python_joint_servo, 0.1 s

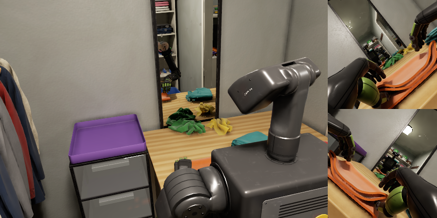R joints 6 21 -29 108 -15 -23 37, 529 -85 843, 67 25 -70, 66 24 72, 31, tips 15 24 124, 21 70 125, 4 70 125, -13 70 121, -27 72 109. L joints 8 22 -33 106 -22 -24 44, 533 71 842, 68 -24 -70, -65 24 -72, 31, tips 15 -24 124, 21 -70 125, 4 -70 125, -13 -69 122, -28 -71 109. Torso joints 405. Base. Camera -396 346 1580, 90 -17 -40, -22 -97 -6
right.servo_j([0.098, 0.373, -0.508, 1.877, -0.265, -0.397, 0.638])
right.gripper.move(0.031)
right.move_thumb(0.015, 0.024, 0.124)
right.move_index(0.021, 0.070, 0.125)
right.move_middle(0.004, 0.070, 0.125)
right.move_ring(-0.013, 0.070, 0.121)
right.move_little(-0.027, 0.072, 0.109)
left.servo_j([0.146, 0.377, -0.579, 1.849, -0.383, -0.422, 0.773])
left.gripper.move(0.031)
left.move_thumb(0.015, -0.024, 0.124)
left.move_index(0.021, -0.070, 0.125)
left.move_middle(0.004, -0.070, 0.125)
left.move_ring(-0.013, -0.069, 0.122)
left.move_little(-0.028, -0.071, 0.109)
torso.move(0.405)
base.move(0.000, 0.000, 0.000)

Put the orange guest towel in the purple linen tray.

right.servo_j([0.084, 0.379, -0.504, 1.892, -0.267, -0.397, 0.638])
right.gripper.move(0.035)
right.move_thumb(0.015, 0.022, 0.124)
right.move_index(0.021, 0.072, 0.125)
right.move_middle(0.004, 0.072, 0.125)
right.move_ring(-0.013, 0.072, 0.121)
right.move_little(-0.027, 0.074, 0.109)
left.servo_j([0.137, 0.385, -0.577, 1.866, -0.381, -0.428, 0.773])
left.gripper.move(0.034)
left.move_thumb(0.015, -0.022, 0.124)
left.move_index(0.021, -0.071, 0.125)
left.move_middle(0.004, -0.072, 0.125)
left.move_ring(-0.013, -0.071, 0.121)
left.move_little(-0.027, -0.074, 0.109)
